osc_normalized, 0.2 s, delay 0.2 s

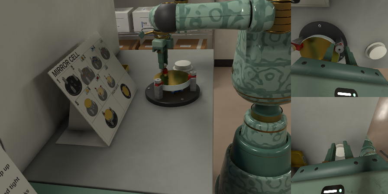R 383 -336 158, 0 1 -100, -96 -27 0, 24. L 437 -23 103, 0 0 -100, -22 -97 0, 34. Base. Camera 247 1145 587, 21 -86 -48, -98 -19 -8

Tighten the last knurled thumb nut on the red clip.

[0.000, 0.000, 0.000, 0.000, 0.000, 0.000, 0.55, 0.002, -0.002, -0.003, -0.003, -0.012, 0.570, 1.00, 0.000, 0.000, 0.000]
